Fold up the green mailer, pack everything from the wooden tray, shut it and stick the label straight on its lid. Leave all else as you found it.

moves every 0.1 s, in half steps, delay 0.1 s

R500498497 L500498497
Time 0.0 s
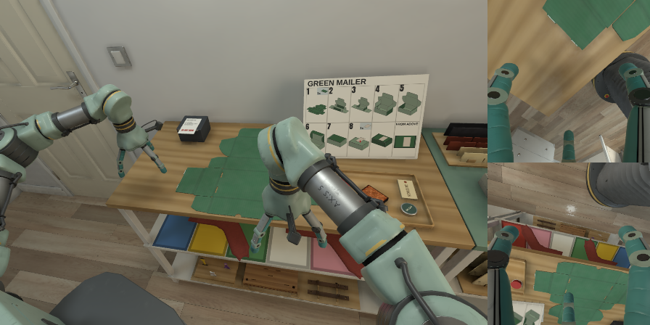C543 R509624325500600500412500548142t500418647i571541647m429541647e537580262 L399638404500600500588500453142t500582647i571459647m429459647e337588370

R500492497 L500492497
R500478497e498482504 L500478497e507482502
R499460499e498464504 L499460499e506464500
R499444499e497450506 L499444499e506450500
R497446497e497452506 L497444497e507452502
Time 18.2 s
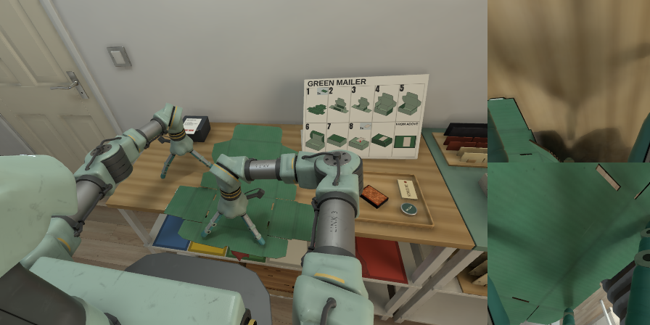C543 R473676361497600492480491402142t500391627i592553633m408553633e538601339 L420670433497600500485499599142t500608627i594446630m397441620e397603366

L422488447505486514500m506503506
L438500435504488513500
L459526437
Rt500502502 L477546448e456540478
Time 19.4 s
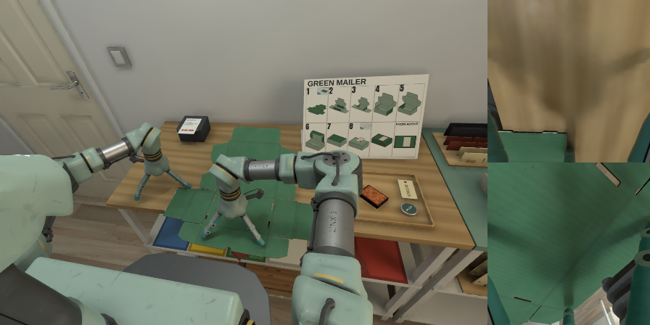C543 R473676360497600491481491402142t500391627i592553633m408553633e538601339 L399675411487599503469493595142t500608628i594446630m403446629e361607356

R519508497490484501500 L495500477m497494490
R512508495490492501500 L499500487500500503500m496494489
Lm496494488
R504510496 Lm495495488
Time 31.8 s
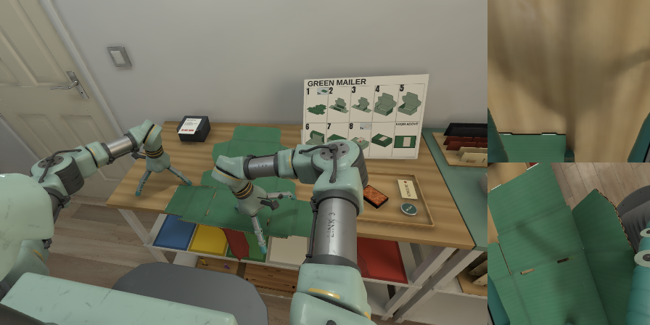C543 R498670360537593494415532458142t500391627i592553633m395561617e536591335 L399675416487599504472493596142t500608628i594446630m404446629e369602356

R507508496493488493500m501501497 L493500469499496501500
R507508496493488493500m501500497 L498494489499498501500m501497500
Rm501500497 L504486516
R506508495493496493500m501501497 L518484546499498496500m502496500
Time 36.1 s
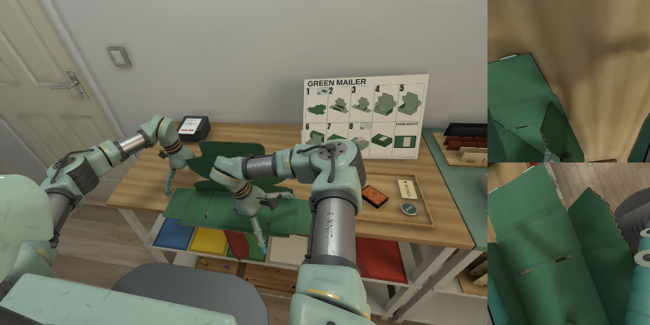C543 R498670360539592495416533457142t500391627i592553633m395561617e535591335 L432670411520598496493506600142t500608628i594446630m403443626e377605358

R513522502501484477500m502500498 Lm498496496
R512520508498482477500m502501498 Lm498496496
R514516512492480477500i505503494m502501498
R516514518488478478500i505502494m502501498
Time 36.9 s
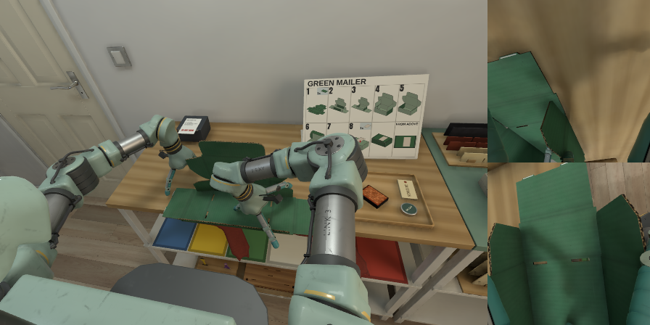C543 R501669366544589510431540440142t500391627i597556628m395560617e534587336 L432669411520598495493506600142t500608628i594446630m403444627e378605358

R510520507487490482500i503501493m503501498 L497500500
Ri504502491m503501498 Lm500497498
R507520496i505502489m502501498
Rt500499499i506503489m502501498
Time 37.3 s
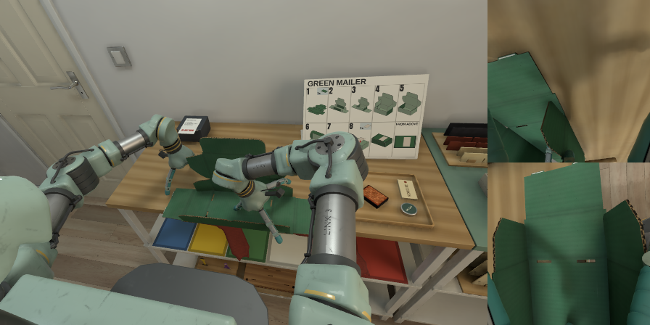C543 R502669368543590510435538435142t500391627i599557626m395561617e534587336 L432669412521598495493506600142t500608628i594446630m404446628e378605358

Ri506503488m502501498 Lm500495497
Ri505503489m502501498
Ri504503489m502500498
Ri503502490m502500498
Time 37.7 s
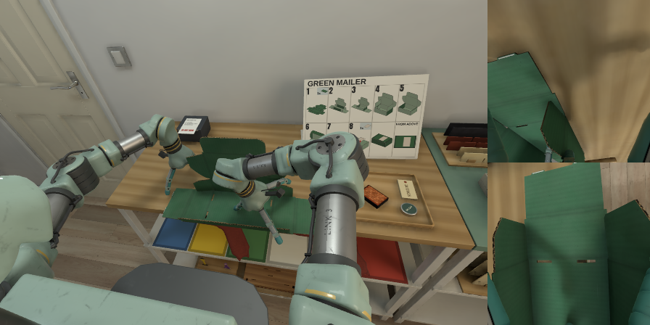C543 R502669369543590510435538435142t500391627i604560619m395561617e535587335 L432669412521598495493506600142t500608628i594446630m404446629e378605358

Ri503502492m502500498
Ri502501492m502500498 Lm499494496
R507520499489496483500i502501492m502500498
R508522506485492487500i502501492m502500498
R511524509482490489500i502501492m502500498 Lm499494496
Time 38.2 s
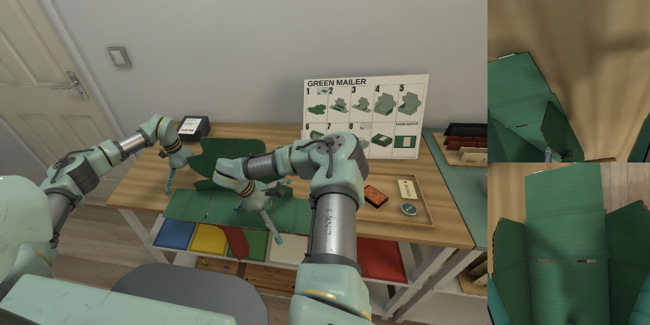C543 R502669369542590510435538434142t500391627i605560618m395561617e535587335 L432669412521598495493506600142t500608628i594446630m405446629e378605358

R512524508479490492500i502501492m503501498
R513526505479492492500i502501492m503501498 L499502499
R511528503479496492500i503501492m503501498 L496502501503502500500
R511528500480498493500t500498498i503501492m503501498 L494504505501500499500
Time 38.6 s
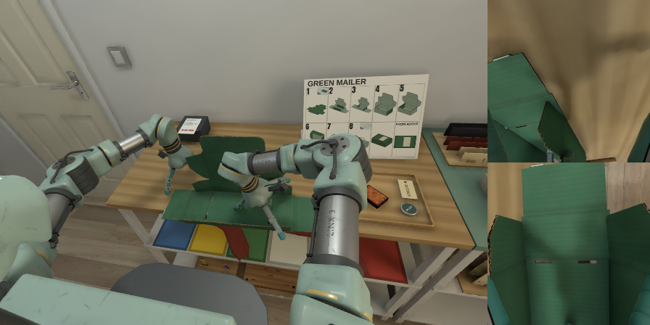C543 R503670371537593505437529428142t500391627i604561618m395561617e536588335 L432669412521598495493506600142t500608628i594446630m405445629e377605358

R511530498479498495500i503500492m502500498 L493504510
R510528496483498491500i503500493m502500499 L494504514499500499500m497495495
Rt500499499i503500493m502499499 L494504514499498499500
Ri503500493m502499499 L495502510m496497495
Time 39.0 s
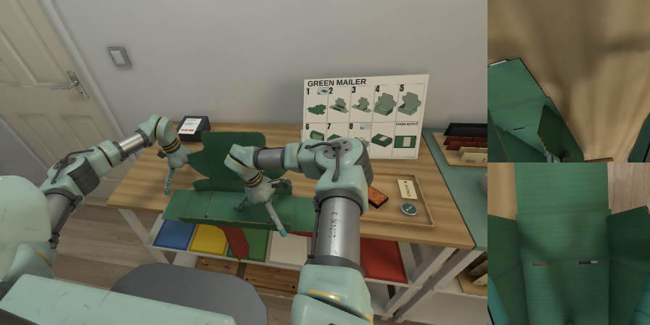C543 R503671372531595496435518426142t500392628i605561618m395562617e537590335 L431670414522597495492507599142t500608628i594446630m406443629e378605358

Ri503500492m502498499
R507524490494498484500i503500493m501498499
Ri502501493m501498499 Lm496499496
Ri502501493m502498499
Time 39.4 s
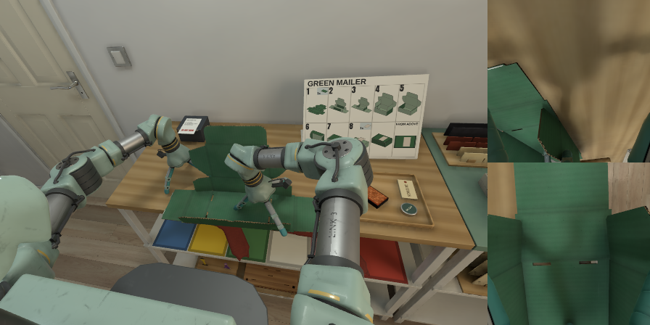C543 R503671372531595496436518426142t500391627i605560618m395562617e537590335 L430671415523597495491507599142t500608628i594446630m406443629e379605358

Ri502501493m502498499 Lm495499496
Ri502501493m502498499
Ri502501493m502498499 L501500501m496499496
Ri502501493m502498499 L503500503
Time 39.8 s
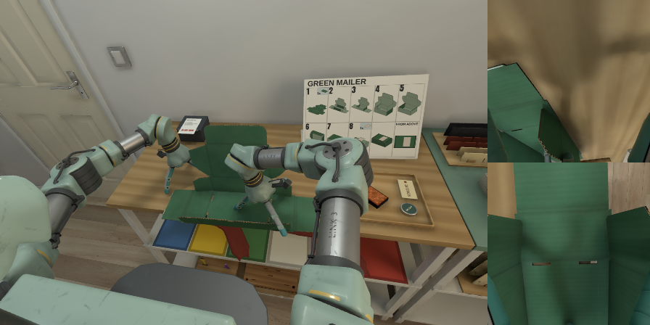C543 R503671372531595496436518426142t500391627i605560618m395561617e537590335 L430671415523597495491507599142t500608628i594446630m402443626e379605358

Ri502501493m502498499 Lm501501500
Ri502501492m502498499 Lm501501501
Ri502501492m502498499
Ri502501493m502498500
R507524493i502500493m502498500 L500498494
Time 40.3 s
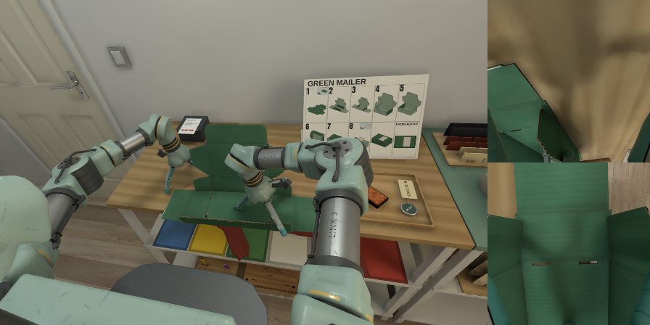C543 R503671372531595496436518425142t500391627i605561618m395561617e537590335 L430671416523597495491507599142t500608628i594446630m405445629e380606359

R507526493491498487500i502500493m502498500 L499494484501500501500
R509528495489498488500i502500493m502498500 L500494476503500503500
R511530498486498491500i502500493m502498500 L502494479
R511532500485496492500i502500493m502498500 L502498490
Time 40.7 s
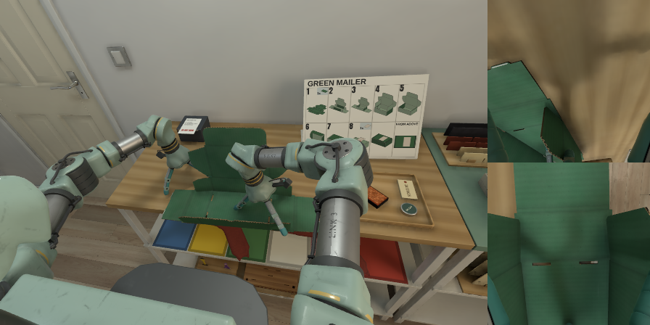C543 R503672372530595495436516425142t500391627i605561618m395561617e537590335 L430670413522598497490506599142t500608628i594446630m405446629e377605358

R511534503488492492500i502500493m502498500 L498502504499498499500
R510534502492492491500i502500493m502498500 L497504514499496499500m500498499
R510532496498494491500i502500493m502497500 L495504515499494499500m500498499
R507532490499498490500i502501493m501497500 L495502513499496499500
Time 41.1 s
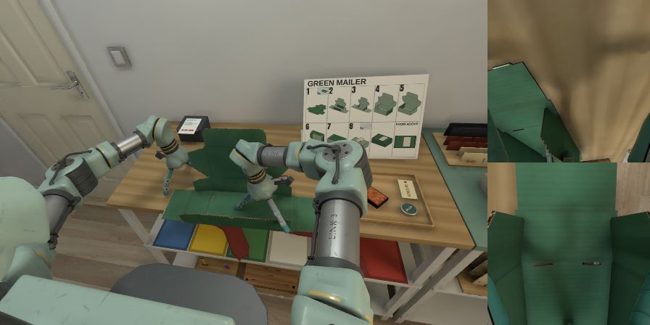C543 R504673373526596492438510422142t500391627i605560618m395562617e537591335 L429671414522597496489506599142t500608628i594446630m405445629e377606358

R508532488500500489500i502501493m501497500 Lm499500499
R508532488500502489500i502502493m501497500
R508532488i501502493m502497500
Ri501502493m502497500
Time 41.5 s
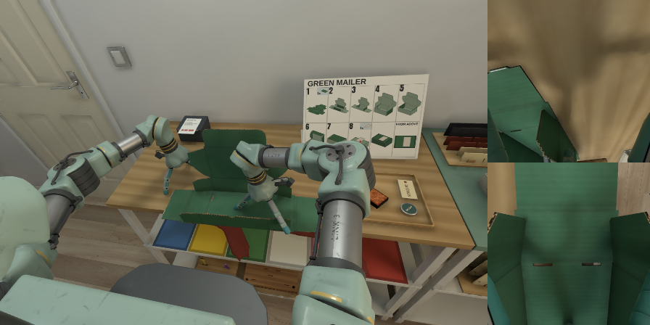C543 R504673373525597494438512423142t500391627i605559618m395561617e539591334 L428671415523597496487507599142t500608628i594446630m405445629e378606358

Ri501502493m502498500 Lm499499499
Ri501503493m502498500
Ri501503493m502498500 L500500500500498500500
Ri501503493m502498500 L472496499502488517500
Ri501503493m502498500 L431490498504474540500
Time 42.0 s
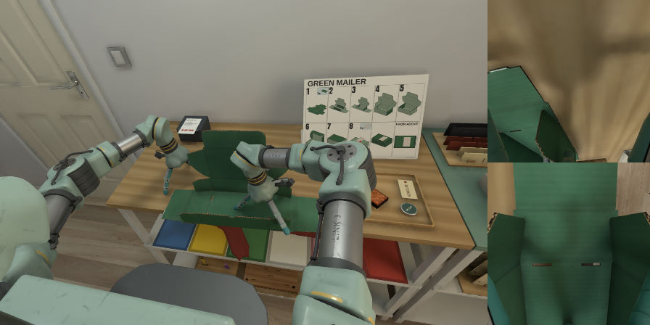C543 R504673373525597494438512423142t500391627i605560618m394560617e539591334 L428671415523597496486507599142t500608628i594446630m405445629e378606358

Ri501502493m502498500 L421490482505468550500
Ri501502493m503499500 L442498458504472545500
Ri501502493m503499500 L476504430503480530500
Ri501502493m503499500 L498502412502488514500
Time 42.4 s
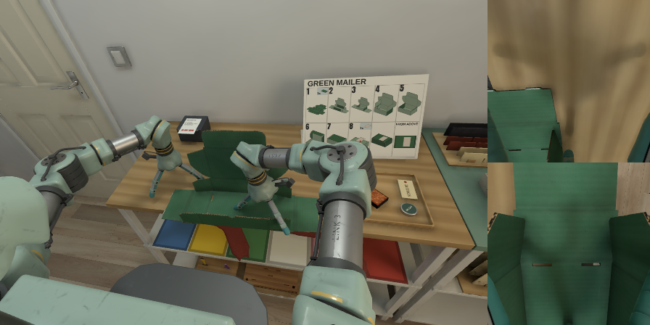C543 R504673373525597494438512423142t500391627i605560618m395560617e539591334 L415670410495600501468497595142t500608628i594446630m405445629e373601358

Ri501502493m503499500 L521500402501484504500
Ri501502493m503498500 L542500401500474500500
Rt500499500i501502494m503498500 L567498419500466500500
Ri501502494m503498500 L584494444501460499500
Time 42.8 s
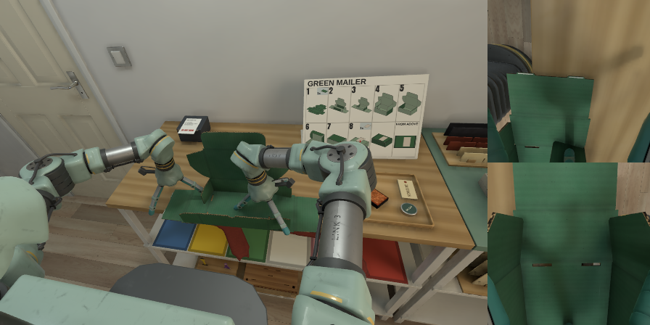C543 R504673373525597494437511423142t500391627i605560618m395561617e539592334 L419671393491600502455494589142t500608628i594446630m405446630e365601355

Ri501502494m503499500 L584494485500468500500m499498498
Ri501502493m503499500 L571496521
Rt500501500i501502493m503499500 L547498536m497498497
Ri501502493m503498500
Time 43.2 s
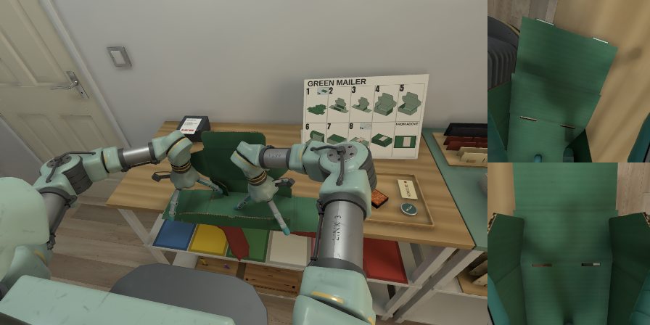C543 R504673373525597494437511423142t500389626i605560618m395561617e539592334 L433670391491600501440494580142t500608628i594446630m407445630e375603358

Rt500502500i501502493m503498500 L482498495501504499500
Rt500501500i501502493m503498500 L446496474501510499500m495500497
Ri501502493m503498500 L411492486499522501500
Rt500499500i501502494m503498501 L394488521496534501500m498501499
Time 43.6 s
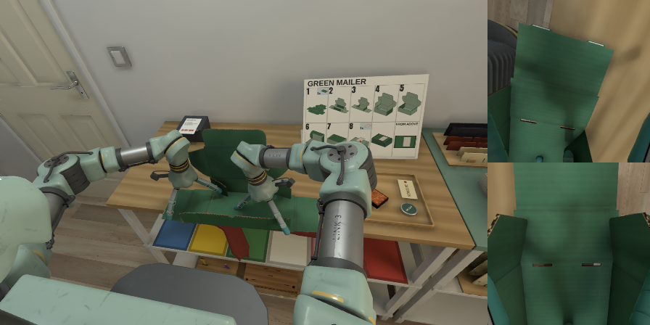C543 R504673373525597494438512423142t500392627i605561618m395561617e539591334 L428670390491600502444494583142t500608628i594446630m403443627e373602357

Ri501502494m503498501 L390482531497530500500m501502501
Rt500499500i501502494m503498501 L393482511499518499500m502501502
Ri501502494m503498501 L404486460499506499500
Ri501502494m503498501 L414490416499496499500
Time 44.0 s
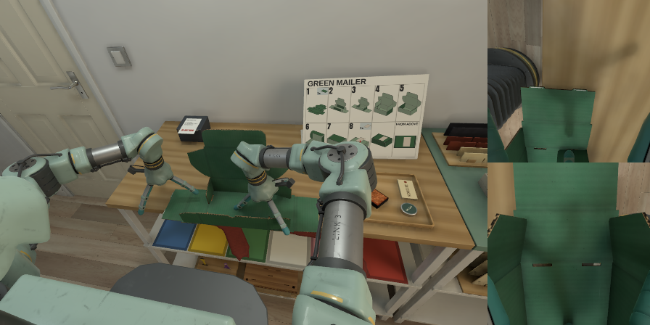C543 R504673373525597494437511423142t500391627i605561618m395561617e539592334 L408667393492600502458495591142t500608628i594446630m403445628e358598352

Ri501502494m503498501 L436496383499486499500
Ri501502494m503498501 L456504369501476499500
Ri501502494m503498501 L484510371500474500500
Ri501501494m503498501 L510514377500478500500
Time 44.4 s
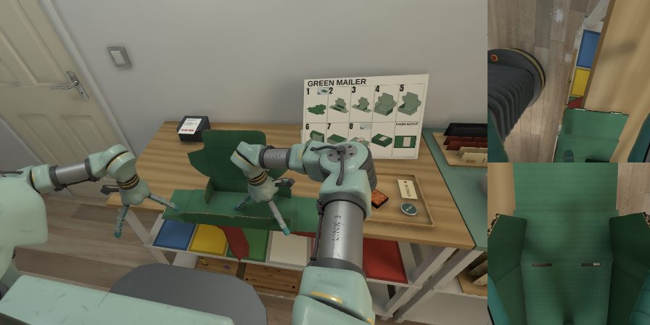C543 R504673373525597494437512423142t500391627i605561618m395561617e540592334 L396667371493600502449495586142t500608628i594446630m404444628e340598340

Ri501501494m503498501 L546516417500486503500
Ri501501494m503498501 L575520469500490503500
Ri501501494m503499501 L579518530498500504500
Ri501502494m503499501 L559512573497510503500
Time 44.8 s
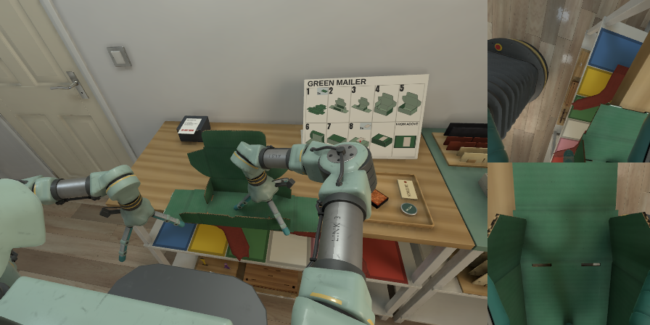C543 R504673373525597494437512423142t500391627i605560618m395560617e540592334 L404670358492600502442494581142t500608628i594446630m404444629e340602339

Ri501502494m503499501 L548504591499520501500
Ri501501494m503498501 L556498590499524499500
Ri501501494m503498501 L575494561497526500500m499502499
Ri501501494m503498501 L591494528499526501500m498502498
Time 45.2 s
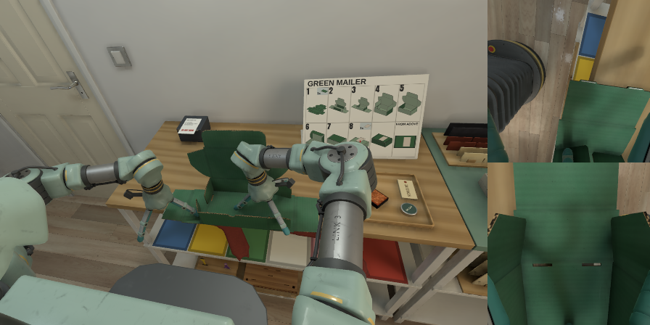C543 R504673373525597495437512423142t500391627i605560618m395561617e540592334 L415672374491600501453495588142t500608628i594446630m407444630e353603348

Ri501502494m503498501 L587496488499524501500m497500497
Ri501502494m503498501 L570498463500520500500m495498495
Rt500501501i501502494m503498501 L541498462
Ri501501494m503497501 L517498477m496497496
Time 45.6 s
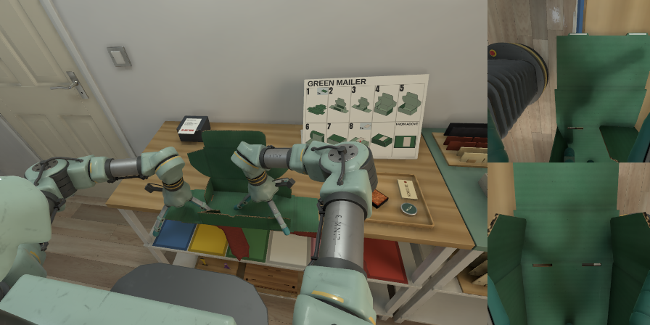C543 R504673373525597494437512423142t500391627i605561618m395561617e540592334 L430671372491600501466496594142t500608628i594446630m406447630e367603355

Ri501501494m503498501 L481496512500496500500m496497495
Ri501501494m503498501 L447494543500486500500m496495495
Ri501501494m503498501 L411488539501476499500
Ri501501494m503498501 L388484508503472500500m497497496
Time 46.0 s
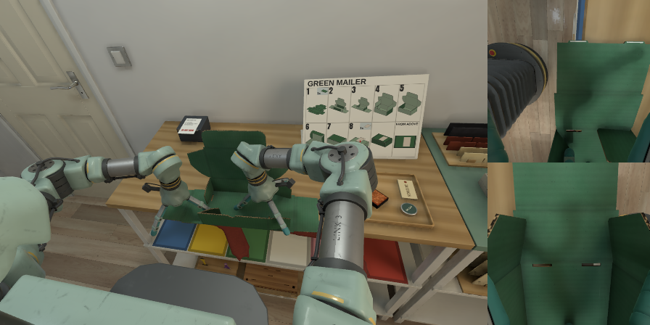C543 R504673373525597494437512423142t500391627i605561618m395561617e540592334 L424671375491600501462496592142t500608628i594446630m405446629e365603354

Rt500502501i501501494m503498501 L409486486503480500500m499499499
Ri501501494m503498501 L452490487
Ri501501494m503498501 L490496495500498500500m499500499
Ri501501494m503498501
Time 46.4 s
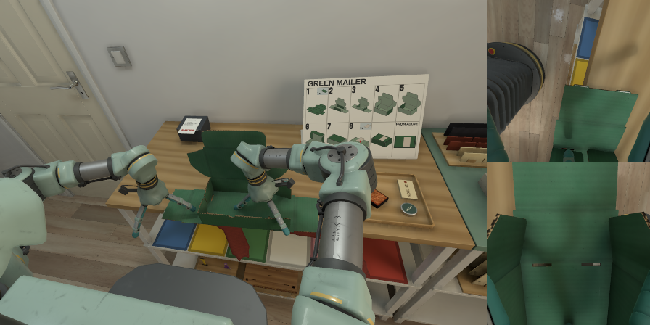C543 R504673373525597495437512423142t500392627i605560618m395561617e540592334 L410668374491600502451494587142t500608628i594446630m404444628e351601347

Ri501501494m503498501
Ri500501495m503498502
Rt500499499i500501494m503498501 Lm499499499
Ri500501494m504498501 L492500491501494499500
Ri500501494m504498501 L452504460506474489500
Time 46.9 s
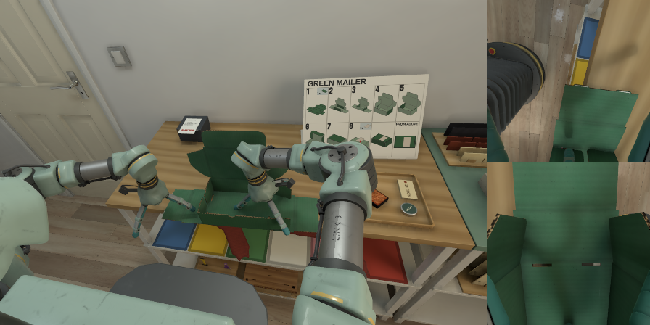C543 R504673373525597495437512423142t500392627i605560618m395561617e540592334 L410668374491600501451495587142t500608628i594446630m405446629e351601347

Ri500501495m504498502 L411512432511454476500t500501500i501499499
Rt500499500i500501495m503497502 L388522437511446468500
Ri501501495m503497502 L390534463510448461500t500499501i499500500m501500500
Rt500499500i501501495m503497502 L403560492506460454500t500496503i495503504m504502504
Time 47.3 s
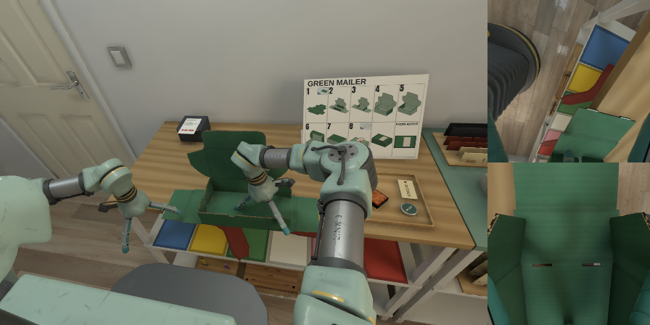C543 R504673373525597494437512423142t500392627i605561618m395561617e540592334 L397671365503600506432498573142t500609627i594446629m405445629e332604331

Ri500501495m504498502 L422584507504472451500t500497502i499501501m502501502
Ri500501495m504498502 L460596512503484459500t500496503i495503504m506503505
Ri500501494m504498501 L501594510503492473500t500501500i501499499m500501500
Ri500501494m504498501 L542572502503498486500t500501500
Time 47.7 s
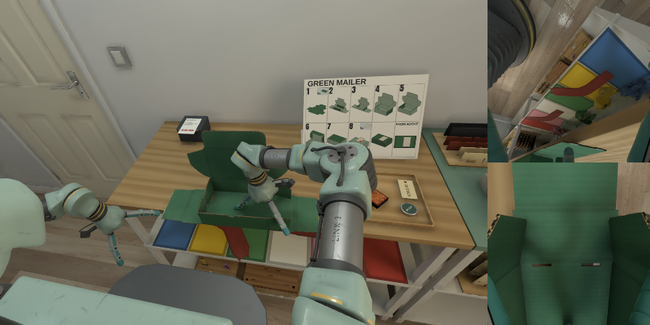C543 R504673373525597494437512423142t500390627i605560618m395560617e540592334 L382685365530595512420518557142t500605630i591447632m408447632e319605311

Ri500501495m504498502 L561540496t500501499m498499498e523534528
Ri500501495m504498502 L555494495501500499500e513512520
Ri500501495m504498502 L535452500500502500500t500499500i500501500m501500500e505488514
Ri500501495m504497502 L519410509495508507500
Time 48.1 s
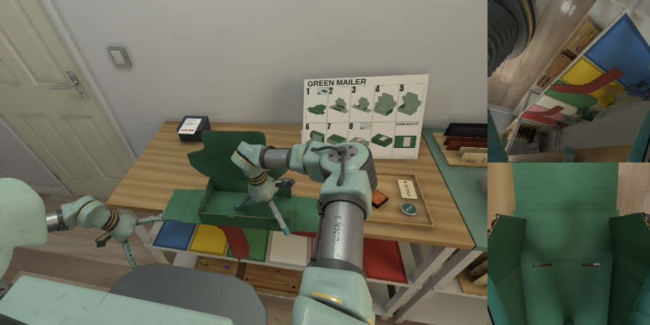C543 R504673373525597494437511423142t500390627i605561618m395561617e540592334 L391694365536592513421523557142t500606630i592447631m408447631e322611314

Rt500501501i501501495m504497502 L518384519492516512500t500495504i495503503m504502502
Ri501501495m504497502 L530374530491524517500i495503503m505503503
Ri501501495m504497502 L541380533491528517500t500492507i491505506m508505506
Rt500502501i500501495m504497502 L547402533494526511500t500491507i495503504m504502504
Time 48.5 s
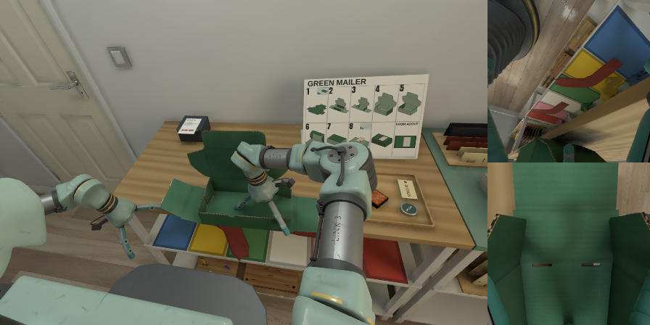C543 R504673373525597494437512423142t500390627i605561618m395561617e540592334 L394675368531595507424520562142t500602632i588449634m413450634e324605319

Ri500501495m504497502 L547426530496522504500t500493506i492504507m507504506
Ri500501495m504497502 L547446525496520501500t500490507i492504507m504502503
Ri501501495m504497502 L546454520496518498500t500490507i490505508m508505506
Ri501501495m504497502 L547462519496518498500t500489506i490506506m509505505
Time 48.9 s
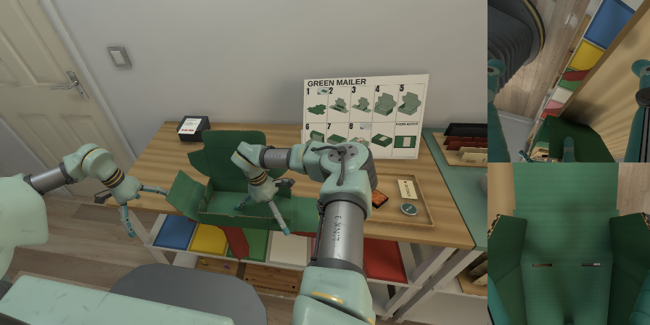C543 R504673373525597494437512423142t500392627i605561618m395561617e540592334 L402660373527596500434519573142t500593640i580454640m421454641e331602330

Ri501501495m504497502 L546468518499518496500t500490504i492505504m507504504
Ri501501495m504497502 L549472518502518496500t500492502i494504502m508505502
Ri501501495m504497502 L550474516505518493500t500494501i492504501m509505501
Ri501501495m504497502 L554476518505518493500t500496500i490506500m504502500
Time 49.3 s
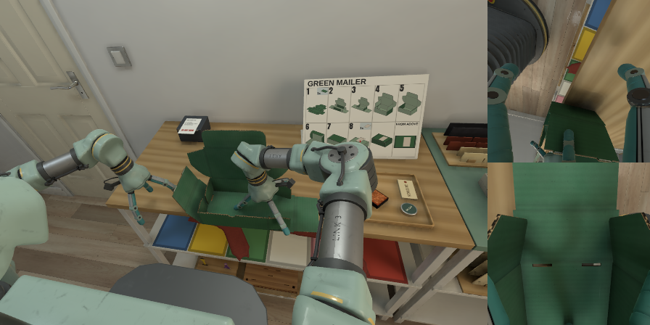C543 R504673373525597494437511423142t500392627i605561618m395561617e540592334 L411654376529596495443521580142t500579647i570460646m432461647e338600338

Rt500499500i501501495m504497502 L556480517503516492500t500495499i490506499m505503499
Ri501501495m504497502 L559486514503516492500t500491499i491505499m507504499
Ri501501495m504497502 L562492511506514492500t500491500m508505499e536502527
Ri501501495m504498502 L566496510505512493500t500491500i495503500m507504499e540500529
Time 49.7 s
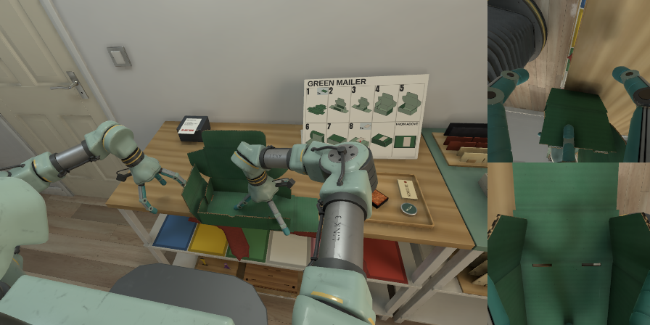C543 R504673373525597495437512423142t500390627i605561618m395561617e540592334 L421650379533594494454522586121t500572647i558467646m443467647e345600343

Ri500501495m504498502 L570498509505512493500t500492500i491505500m506504500
Rt500501500i500501495m504498502 L570498509503512494500t500492500i490506500m504503500
Ri500501495m504497502 L568500509503510494500t500492500m508505500
Rt500502500i501500495m504497502 L562504508504510499500t500492500i495503500m504503500
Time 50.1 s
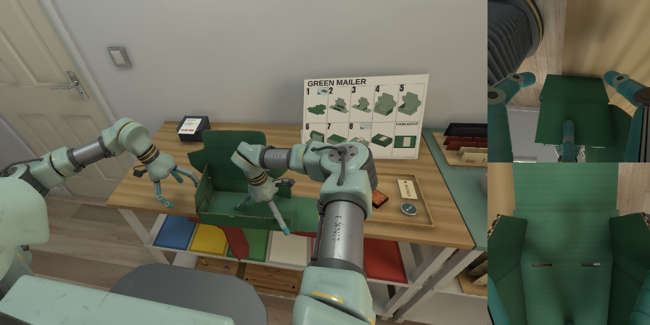C543 R504673373525597495437512423142t500390627i605561618m395561617e540592334 L434650381537593494462521590099t500561647i549472646m452472647e353600349

Ri501500495m504497502 L559512508506510503500t500492500i495503500m504503500
Ri500500495m504497502 L555524504505506509500t500492500i495503500
Rt500499499i500501495m504497502 L548532502504502510500t500503500i498501500m500501500
Rt500498499i500501495m504497502 L531526499502500509500t500495500i488507499m508506499
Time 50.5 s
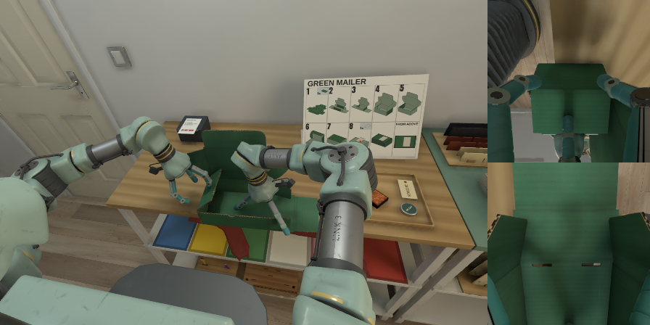C543 R504673373525597495437512423142t500393627i605560618m395561617e540592334 L445652383535593494468518593080t500551647i543475646m462477646e362601353

Ri500501495m504497502 L514512501t500487498i480512496m516510496
Rt500497499i500501495m504497502 Lt500481497i477514494m519512495
Ri500501495m505497502 Lt500500501i507496501m492496502
Ri500501495m505497502 Lt500507501m483491504
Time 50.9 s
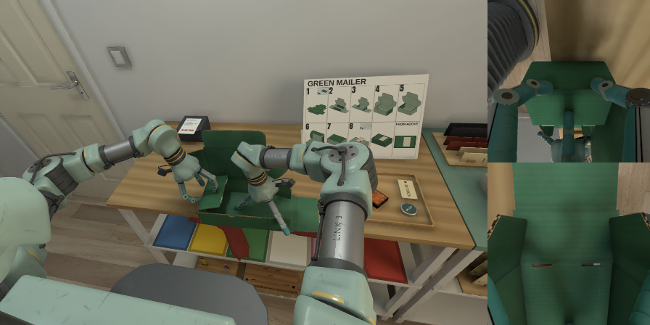C543 R504673373525597495437512423142t500392627i605560618m395561617e540592334 L449655383532595495468516593050t500539645i525486643m474485643e367602355

Ri500501495m505497503 Lm477487505
Ri500501495m505497503 Lt500503500m482490502
Ri500501495m505497503 Lm488493500
Ri500501495m505497503 L504506499500500503500
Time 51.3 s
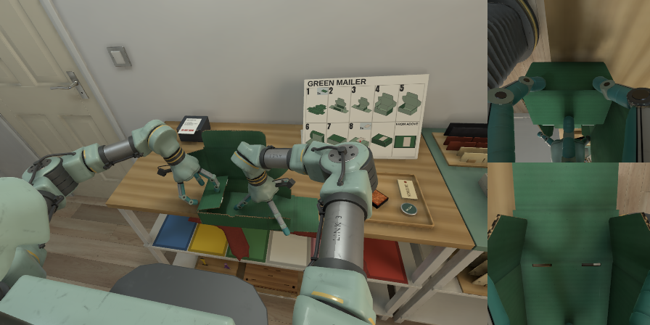C543 R504673373524597495437511423142t500390627i605561618m395561617e540592334 L448655383532595495467516593078t500546646i539478646m457475647e367602355

Ri500500495m505497503 L507518499500500511500m497499499
Ri500500495m505497502 L511532498503500521500t500497500i498501500m503502500
Rt500501500i500500495m505497502 L514538498506500533500m510505500
Ri500501495m505497502 L514538498506500536500t500495500i496502500m511506500
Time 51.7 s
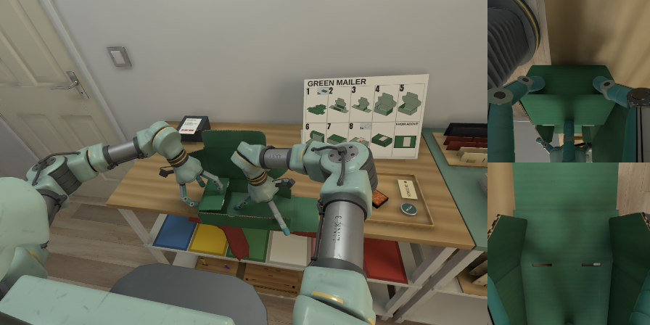C543 R504673373525597495437512423142t500390627i605560618m395561617e540592334 L449658383526596495467514593083t500546646i540477646m451472646e370602356

Ri500501495m505497503 L510528499504500529500t500495500i496502500m510506500
Ri500501495m505497503 L503520500503500521500t500490500i491505500m511506500
Ri500500495m505497503 L499514501502500514500t500495499i493504499m506504499
Rt500499500i500500495m505497503 L497514500502500511500
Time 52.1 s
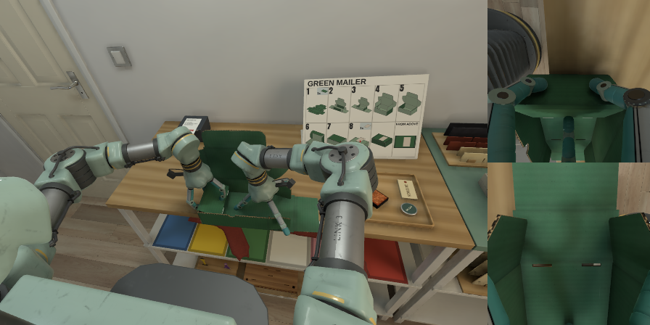C543 R504673373524597495437511423142t500392627i605561618m395561617e540592334 L450664382508600499465504594068t500540647i535480646m461477647e380599359

Ri500500495m505497503 L496514501502500511500t500494499i493504499m508505499
Ri500501495m505497503 L494516500501500510500i494503499
Ri500501495m505497503 L496516501
Ri500501495m505497503 L496516501t500496499i495502499m507504499
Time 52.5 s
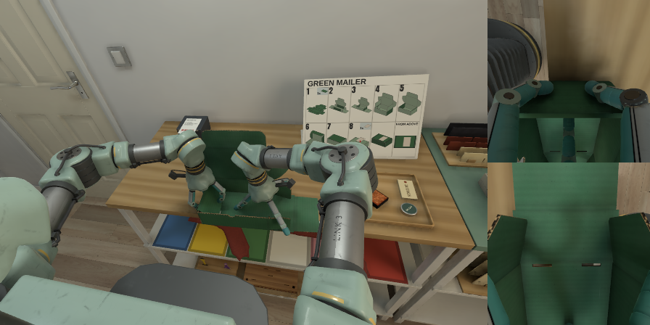C543 R504673373524597495437511423142t500390627i605560618m395561617e540592334 L449667383501600500465501594053t500533646i528484645m466480646e383599360

Ri500500495m505497503 L497514500t500496499i496502499m506503499
Ri500500495m505497503 Lt500496500i496502500
Ri500500495m505497503 L500504500t500497500i497502500m504502500
Ri500501495m505497503 Lt500497500i497502500m504502500
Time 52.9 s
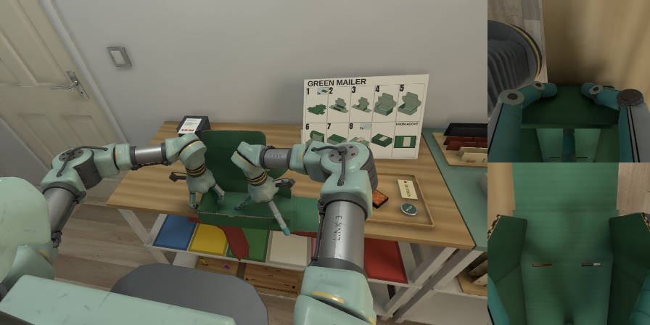C543 R504673373524597495437511423142t500390627i605560618m395561617e540592334 L448669383500600500465500594043t500528645i524486644m471484645e383600360

Rt500501500i500501495m505497503 Lt500497500i497502500m505503500
Ri500501495m505497503 L500500500t500497500i497502500
Rt500501500i500500495m505497503 L500502500t500496499i495502499m506503499
Ri500500495m505497503 L501504499t500495499i494503498m507504498
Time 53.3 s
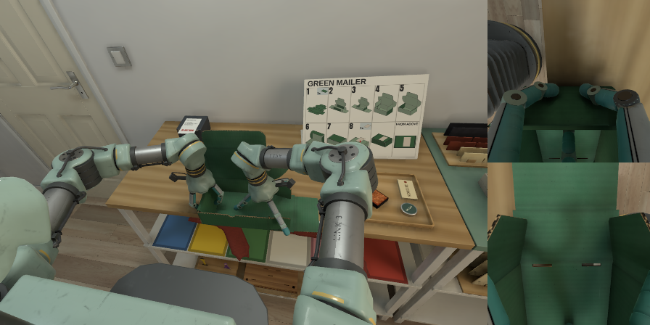C543 R504673373524597495437511423142t500391627i605561618m395561617e540592334 L448669383500600500465500594037t500525645i522488645m474485645e383600360

Ri500500495m505497503 Lt500494499i493503498m508505498
Ri500501495m505497503 L504498499t500494498i492503497m508505497
Rt500499500i500501495m505497503 L506494500t500493498i491503497m509505497
Ri500501495m505497503 L507488499t500492497i490503496m511506496
